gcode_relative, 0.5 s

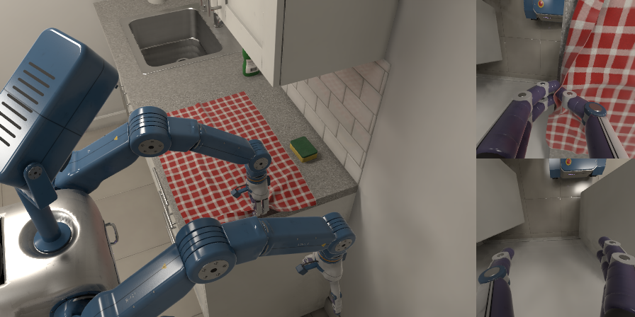R 659 -225 1014, 0 0 -100, 0 100 0, 126, tips 0 -75 146, 12 74 147, -12 74 147. L 619 101 959, 1 -6 -100, -3 100 -6, 0, tips 0 8 146, 12 -2 148, -12 -2 147. Camera 253 -686 2095, 25 65 -72, 93 -38 -2

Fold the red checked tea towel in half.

T2 G91 G1 X0.1 Y34.9 Z50.5 A1.3 B-2.7 C5.6 S0.0
